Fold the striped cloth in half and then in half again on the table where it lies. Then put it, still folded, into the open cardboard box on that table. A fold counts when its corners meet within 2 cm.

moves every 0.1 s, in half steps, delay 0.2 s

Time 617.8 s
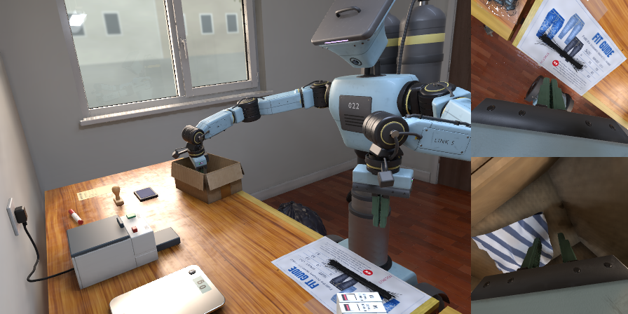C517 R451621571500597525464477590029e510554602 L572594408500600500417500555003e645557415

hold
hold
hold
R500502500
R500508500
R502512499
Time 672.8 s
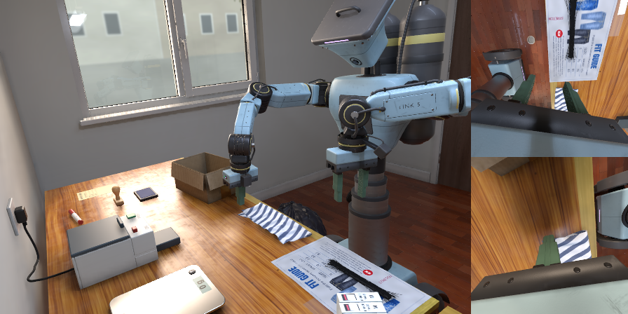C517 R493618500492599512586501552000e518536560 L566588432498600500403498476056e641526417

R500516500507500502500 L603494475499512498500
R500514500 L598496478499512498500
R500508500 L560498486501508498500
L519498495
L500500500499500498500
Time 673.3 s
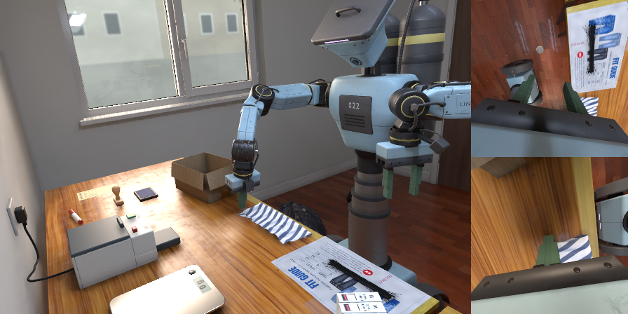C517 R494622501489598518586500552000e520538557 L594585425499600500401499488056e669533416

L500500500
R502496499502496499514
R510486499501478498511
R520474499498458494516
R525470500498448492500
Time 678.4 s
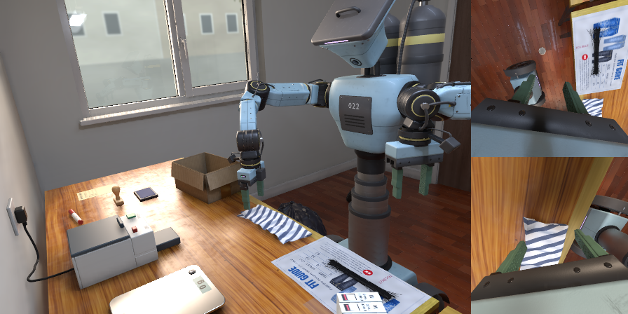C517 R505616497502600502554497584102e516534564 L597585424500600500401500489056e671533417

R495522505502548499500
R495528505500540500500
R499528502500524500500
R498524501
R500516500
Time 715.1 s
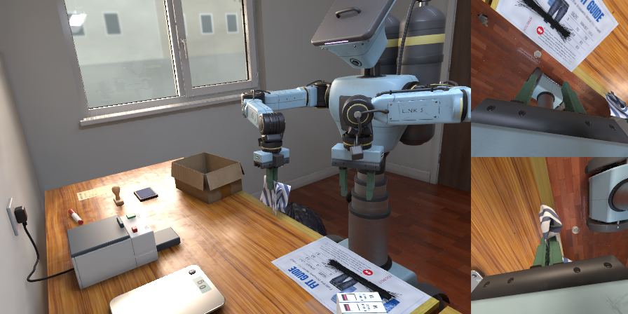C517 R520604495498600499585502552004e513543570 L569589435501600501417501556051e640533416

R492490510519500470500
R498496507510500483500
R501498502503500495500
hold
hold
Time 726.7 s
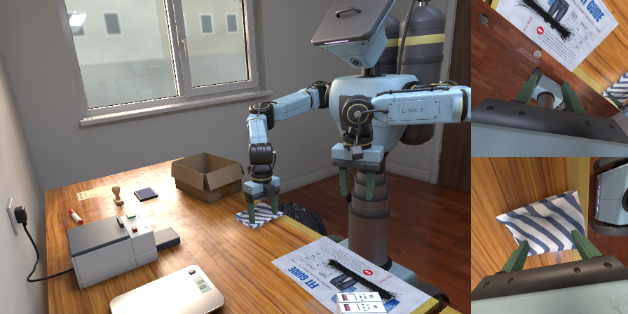C517 R511625484498600500583502556090e521554556 L569588435501600501417501556051e640532416

R490504494500500500506
R490504494500500500500
hold
R498504499
hold
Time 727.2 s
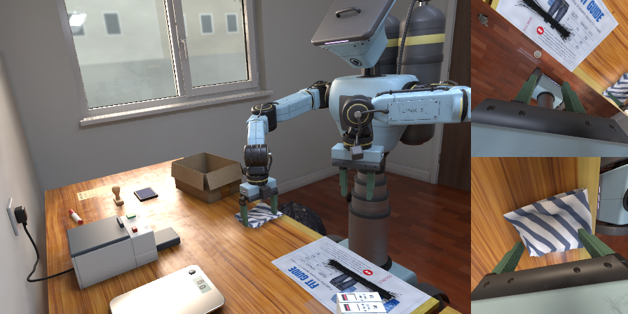C517 R508625482499600500583500556108e523555553 L569588435501600501417501556051e640532416

hold
R498486501
R499472502498500501476
R498472509
R498478517500498500460
R497482521500496500471
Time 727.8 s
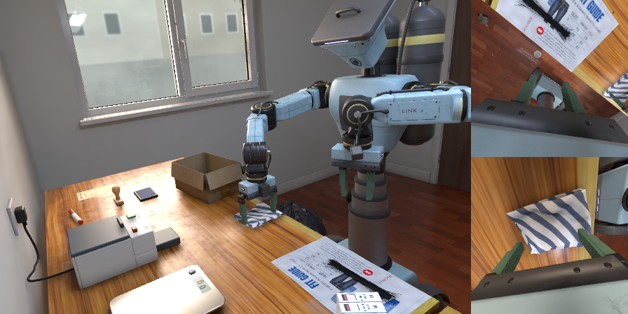C517 R508622482499600500583501556104e522553554 L569589435501600501417501556051e640532416

R497486521500496500463
R499492519
R500498516500498500470
R500500516500496500500
R498500517502494499500
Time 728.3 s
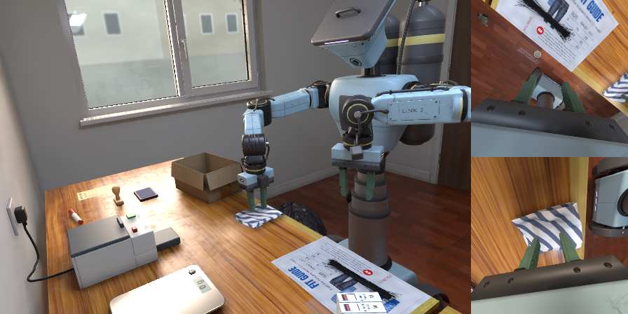C517 R508618487499600500581501558038e518551560 L569588435501600501417501556051e640532416

R499500511
hold
hold
hold
hold
hold
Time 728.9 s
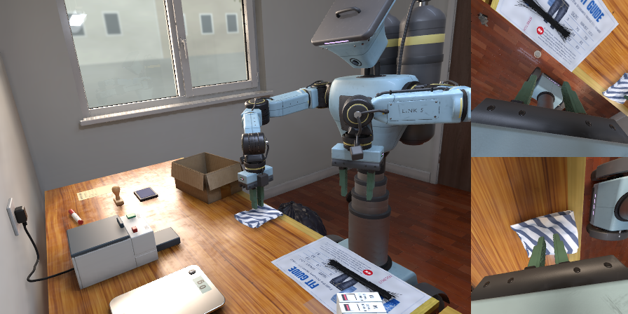C517 R507618490499600500579500561016e517550563 L569589435501600501417501556051e640532416

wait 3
R502518499
R504536499499502498500
R502528499
hold
hold
R500502500
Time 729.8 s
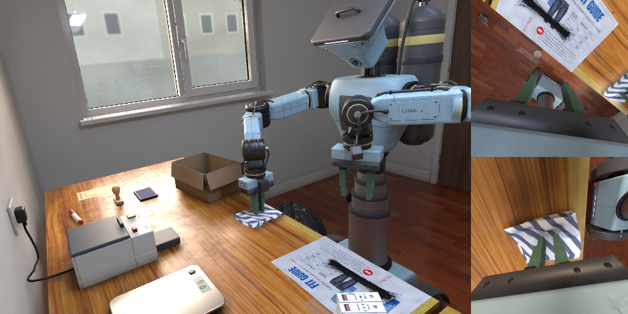C517 R508623490500600500580500560016e517553563 L569588435501600501417501556051e640532416

R500510500500498500500
R502518499
R502516499
hold
R505506503
R510504506500504500500
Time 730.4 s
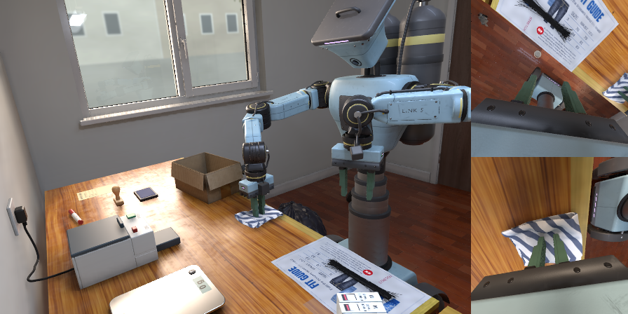C517 R508625490500600500579500561016e517554562 L569588435501600501417501556051e640532416

R518504512500508500500
R523504515500508500500
R525504516500508500500
R525504516500510500500
R518502514502508499500
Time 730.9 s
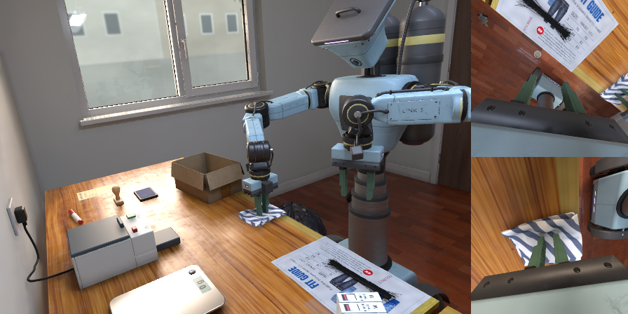C517 R512625492500600500582501557016e516554565 L569589435501600501417501556051e640532416

R513504511502504499500
R508504506
hold
hold
R502482501499502502505
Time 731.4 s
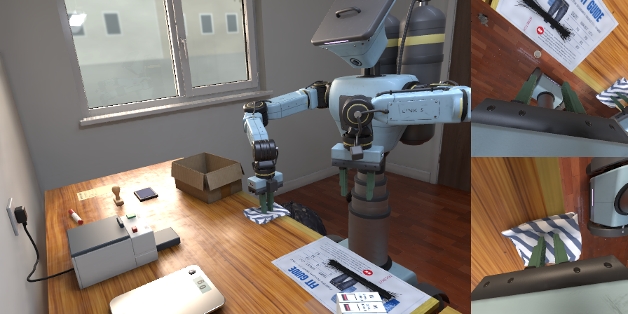C517 R515625494499600500585501553016e515554567 L569589435501600501417501556051e640532416

R505464505497502505510
R510458506491502513500
R519464509487500520515
R529470515483500529500
R536476519479500537514
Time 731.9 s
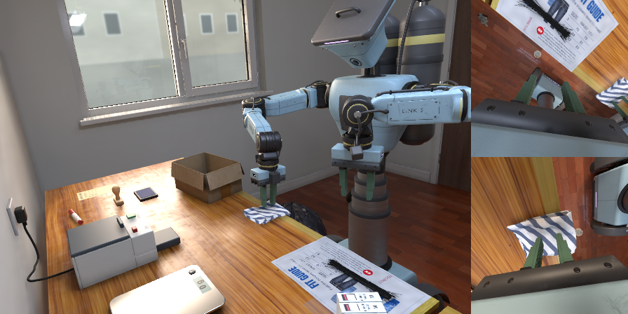C517 R517618495492600495585509551033e514550570 L569589435501600501417501556051e640532416

R536486519476500542500
R534494518474500542511
R529506517473500540500
R524516514473500540509
R520524511475500540500
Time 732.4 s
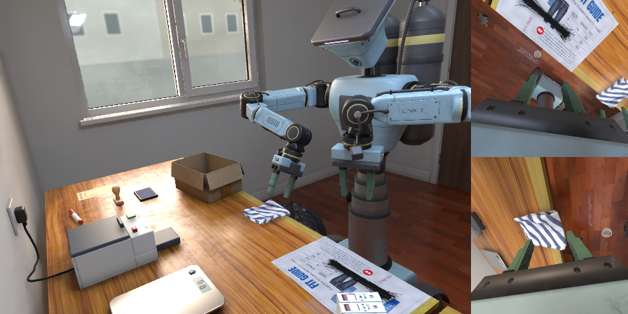C517 R527614500457587474574550545066e512545575 L569589435501600501417501556051e640532416

R516524506479500537500
R509516504487500522500
hold
hold
R500500500500500500500
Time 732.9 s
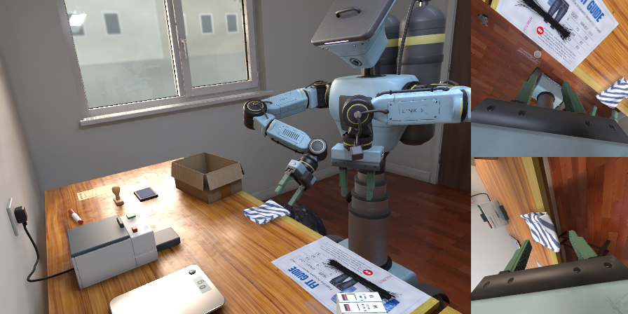C517 R531619503435565461556576534075e514554570 L569589435501600501417501556051e640532416

hold
R497502497500500500508
R481510484
R468520471500500500507
R463524469
R466520472
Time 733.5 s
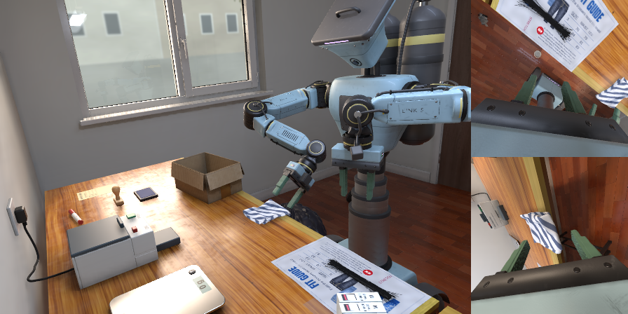C517 R528620500435565461555576534088e514554569 L569588435501600501417501556051e640532416

R472516481
R480508489498500501474
R495496497e499492498
R507484502500500500466
R512486505
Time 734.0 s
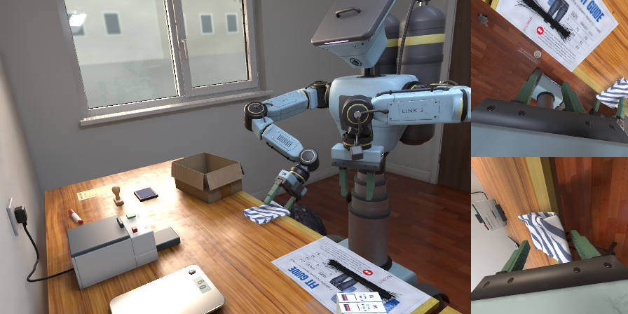C517 R521625495435565460555576533075e515556569 L569589435501600501417501556051e640532416

R510496508500500500480
R508502506
R507504504500500500489
R507506504
R507506502500500500489
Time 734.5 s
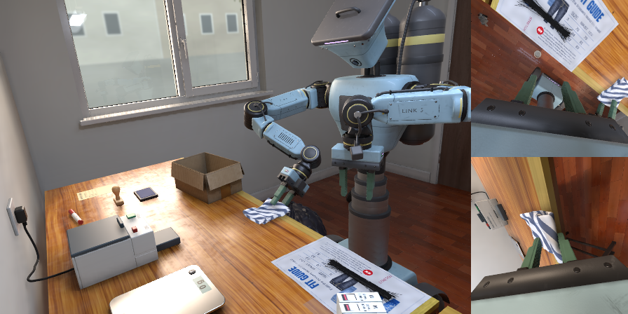C517 R523623496435565460555576533026e515555569 L569589435501600501417501556051e640532416

R505506503
R505504503500500500494
R502504501500500500494
R502504501
hold
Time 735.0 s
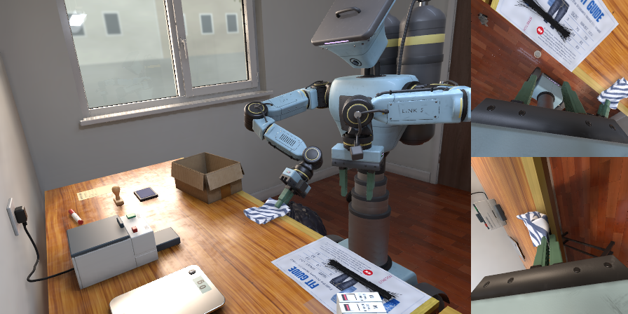C517 R525624497435565460555576533004e515556568 L569589435501600501417501556051e640532416

hold
hold
R495486497502500499500
R488468495503502497500
R481454493506504492500
R477448492508508485500
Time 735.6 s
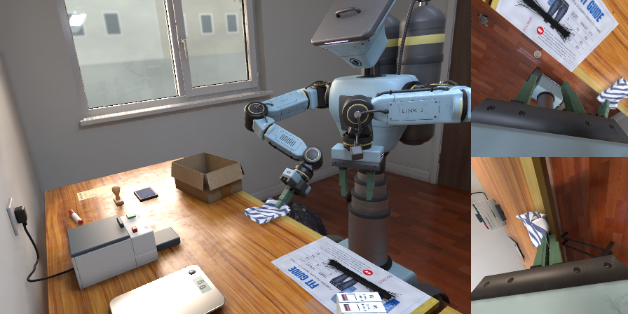C517 R525623497435565460555576534004e515555568 L569589435501600501417501556051e640532416

R473442491510510483500
R469440494511512480500
R467438501511516478500
R469438506508518477500
R467438515506522478500e497456519
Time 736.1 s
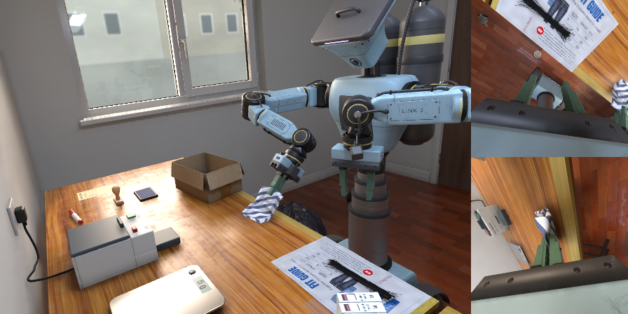C517 R518609495442576471567565535004e513544572 L569589435501600501417501556051e640532416

R466436519506528478500e498458517
R466434521507528480500
R465434524507528480500
R465438526506530482500
R468440527503530487500
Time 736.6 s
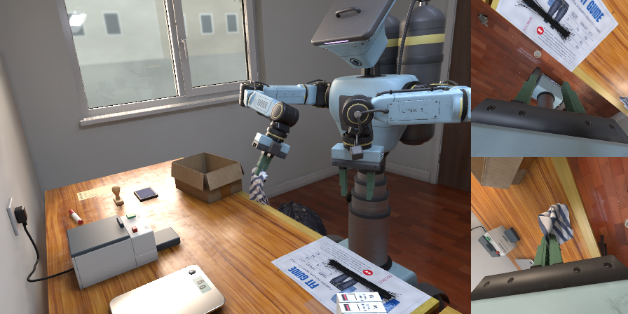C517 R509591499455588488586547521004e512534577 L569588435501600501417501556051e640532416

R468440527501530489500
R470444527502528491500
R481466515501518496500
R493490506
hold
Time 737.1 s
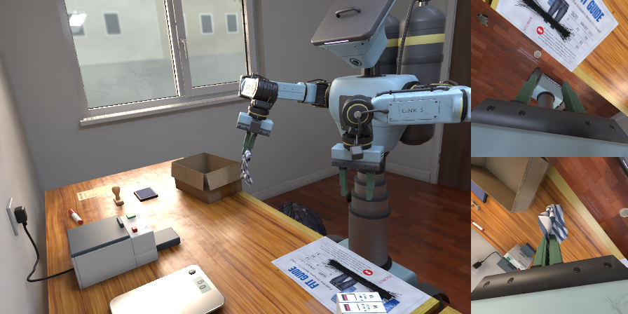C517 R500575507466594501594534497004e513527580 L569589435501600501417501556051e640532416

hold
hold
hold
hold
hold
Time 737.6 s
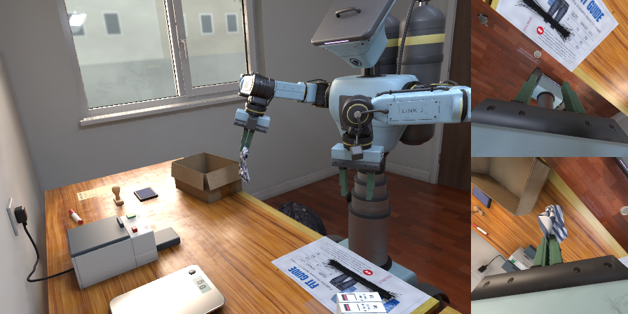C517 R499573507466594502594534494004e513526580 L569589435501600501417501556051e640532416

hold
hold
hold
hold
hold
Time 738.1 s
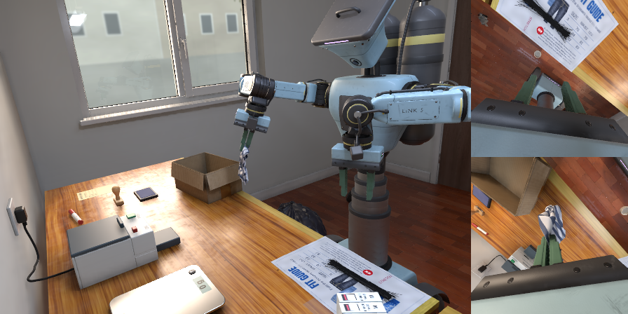C517 R499573507466594502594534494004e513526580 L569589435501600501417501556051e640532416

hold
hold
hold
hold
hold
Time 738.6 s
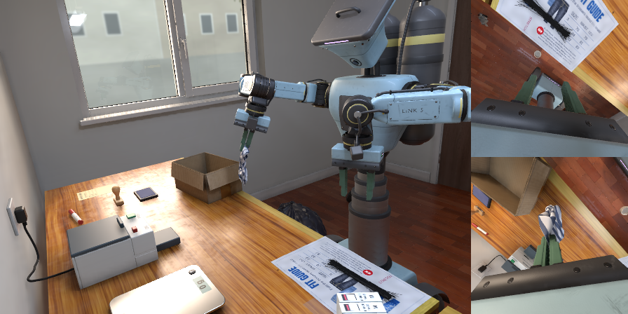C517 R499573507466594502594534494004e513526580 L569589435501600501417501556051e640532416

hold
hold
R483472521500514500500
R465444547499526502500
R454440562497530503500
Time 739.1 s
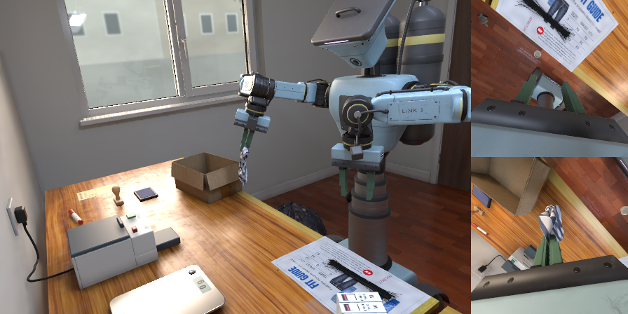C517 R499573507466594502594534494004e513526580 L569589435501600501417501556051e640532416

R451452565497532503500
R446466568499532502500e502476547
R443478573499532502500e505472550
R441488580499534502500
R439496581497534503500
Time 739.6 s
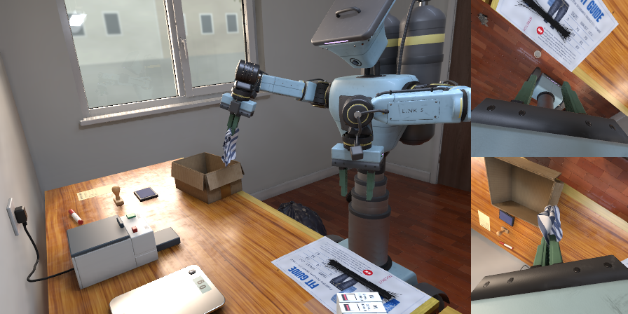C517 R487560523466593510588536468004e513520591 L569589435501600501417501556051e640532416

R438500579497532505500
R440502578499532504500
R443502573499528502500
R444506569499526502500
R447510564499522502500
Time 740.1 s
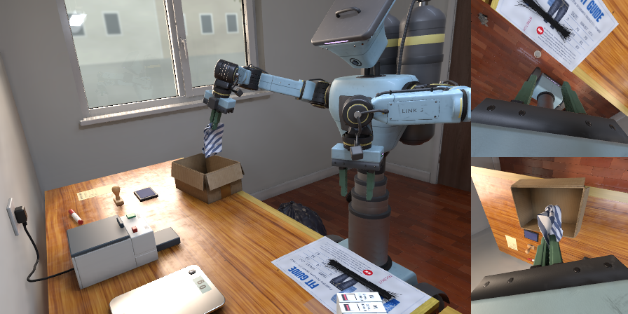C517 R471559545467593518573537442004e513520605 L569589435501600501417501556051e640532416

R452514560499520502500
R456522553501516502500
R464532545501512502500
R471544532
R478554525
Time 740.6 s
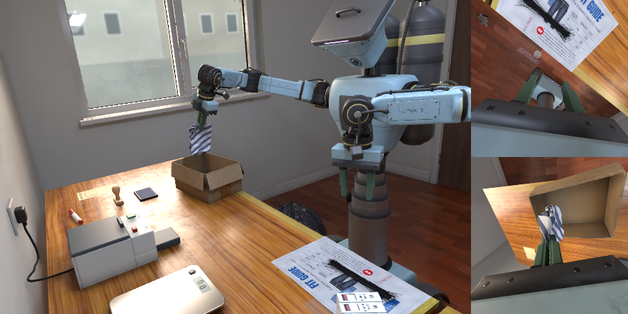C517 R457562562470593524559537428004e513524612 L569588435501600501417501556051e640532416

R484556517e499518513
R487556514
R492554510
R494554508
R495554505
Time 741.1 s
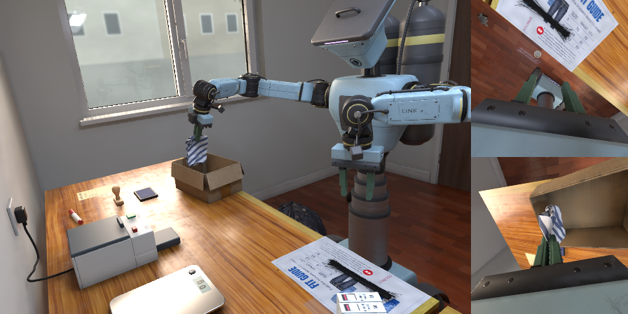C517 R451576569470592524556538426004e512529615 L569589435501600501417501556051e640533416

R495550505
R497530505
hold
hold
R501500498
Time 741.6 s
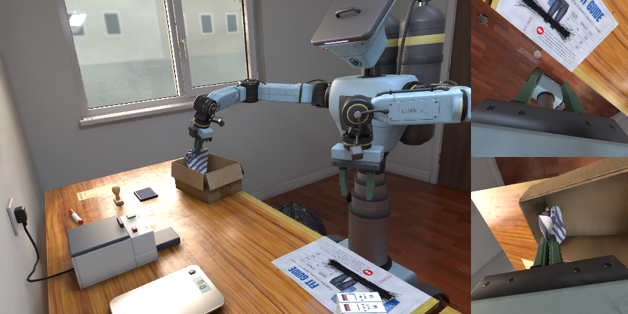C517 R450589571470592524556538427004e512535617 L569589435501600501417501556051e640533416

hold
hold
R500500500
hold
hold
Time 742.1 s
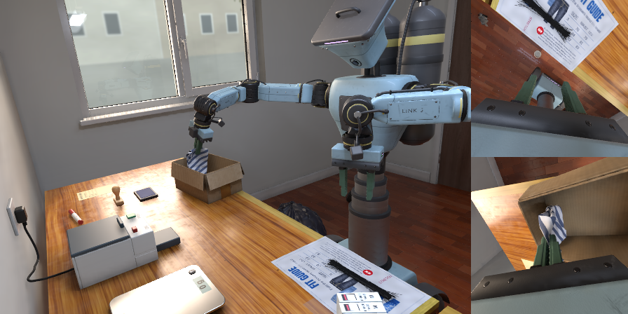C517 R450589571470592524556538427004e512535617 L569589435501600501417501556051e640532416

hold
hold
hold
hold
hold
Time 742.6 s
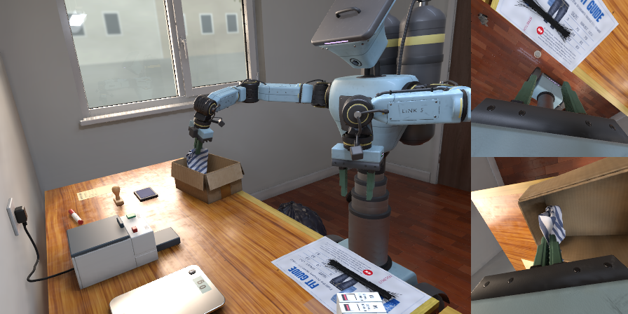C517 R450590571470592524557538427004e512535617 L569589435501600501417501556051e640533416

hold
hold
hold
R500512500503502503500
R499524498506502509500
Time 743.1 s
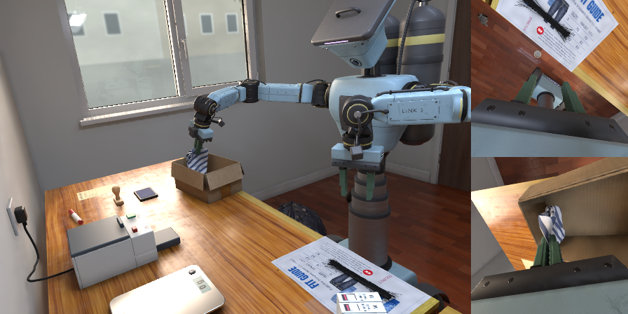C517 R450590571470592524557538427004e512535617 L569589435501600501417501556051e640533416

R503530495508502508500
R505528495508502506500
R508526492508502506500
R511526489505500505500
R511526489503500503500
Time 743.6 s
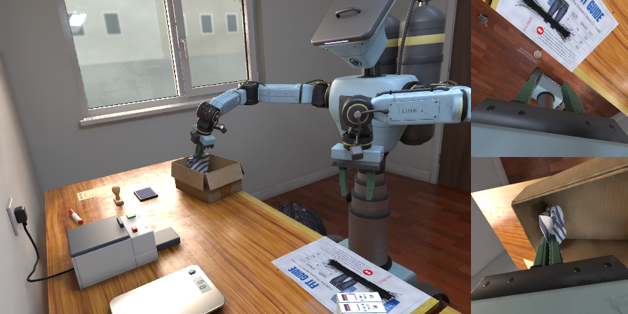C517 R450595570466589530553544428004e511537615 L569589435501600501417501556051e640533416

R510522489503500503500
R506514492
hold
hold
hold
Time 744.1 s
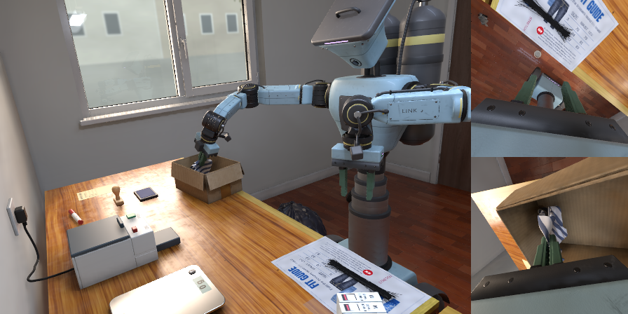C517 R453601567463587533552549430004e511539612 L569589435501600501417501556051e640533416

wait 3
R497488503498500492500
R493474506494500485500
R492468508491500482500
R490472511490498480500
R487476512490500480500
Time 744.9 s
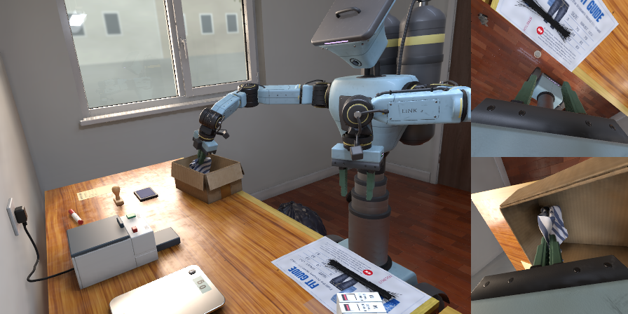C517 R452598568468589531554544429004e511538612 L569589435501600501417501556051e640533416

R485480512493500481500
R483482513495500483500
R481486515495500481500
R482488517495502481500
R482490517495502483500
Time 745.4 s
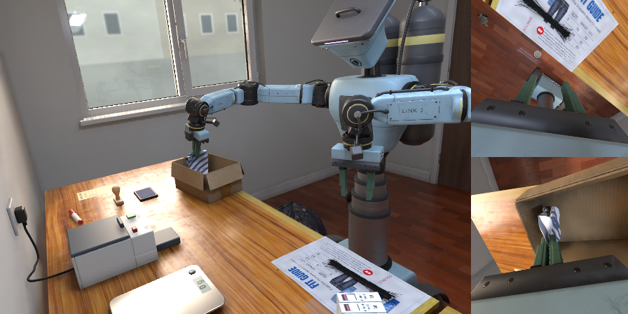C517 R449592571485596524561528426004e510536610 L569589435501600501417501556051e640533416

R489494511497500490500
hold
hold
hold
hold
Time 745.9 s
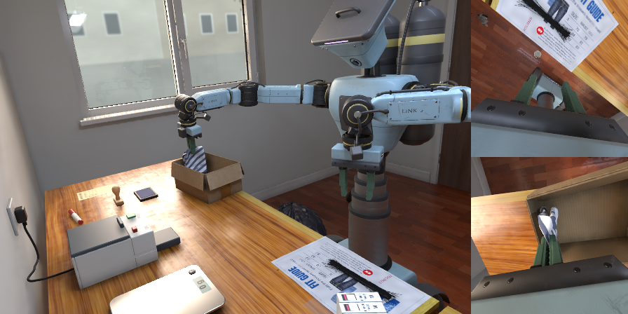C517 R445590574497598520564518425004e510537604 L569589435501600501417501556051e640533416

hold
hold
hold
hold
hold
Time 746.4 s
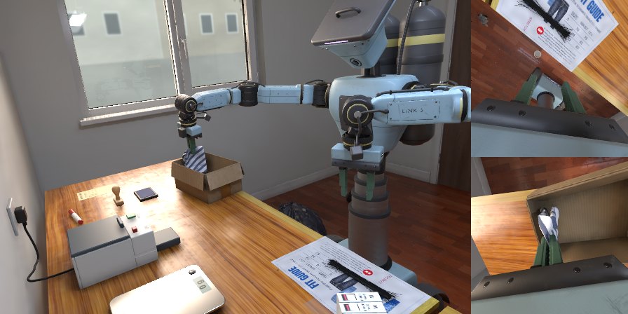C517 R445590574497598521564518425004e510537604 L569589435501600501417501556051e640533416

hold
hold
hold
hold
hold
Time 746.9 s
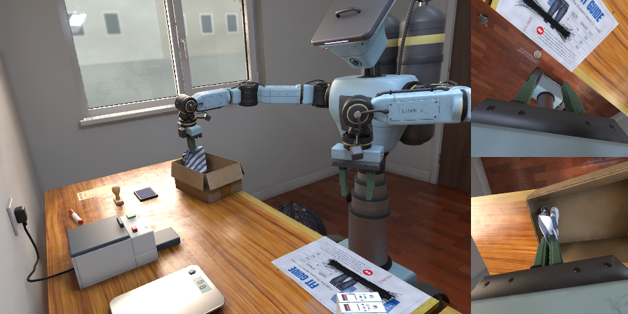C517 R445590574497598521564518425004e510537604 L569589435501600501417501556051e640533416

hold
hold
hold
hold
hold
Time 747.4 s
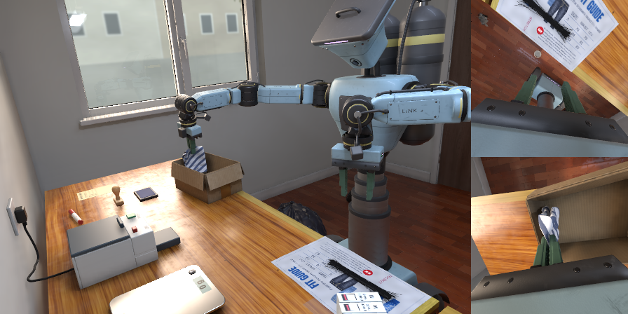C517 R445590574497598521563518425004e510537604 L569589435501600501417501556051e640533416

hold
hold
hold
hold
hold
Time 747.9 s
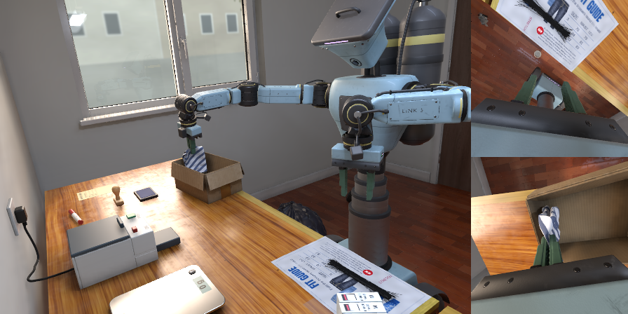C517 R445590574497598521563518425004e510537604 L569589435501600501417501556051e640533416

hold
hold
hold
hold
hold
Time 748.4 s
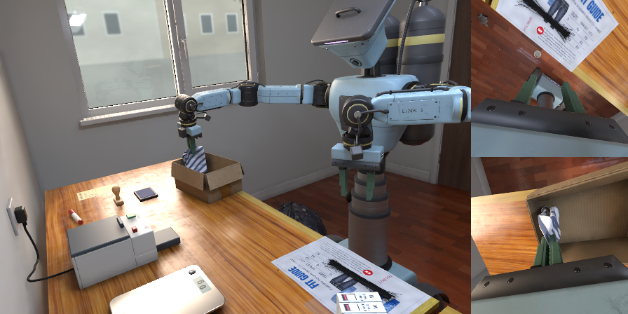C517 R445590574497598521564518425004e510537604 L569589435501600501417501556051e640533416

hold
hold
hold
hold
hold
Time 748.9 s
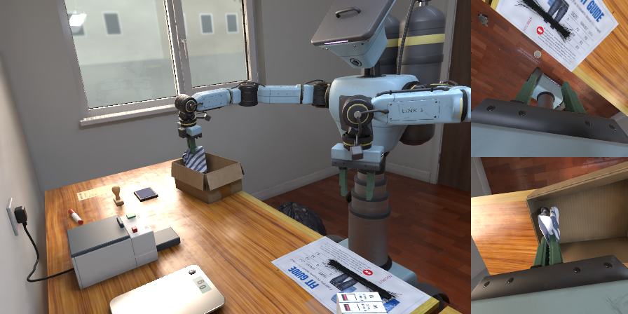C517 R445590574497598521564518425004e510537604 L569589435501600501417501556051e640533416

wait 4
R499512502490500492500
R499524504482502486500
R499528504477502485500
R500526500477502485500
R505522495482502486500
R512518484485502490500
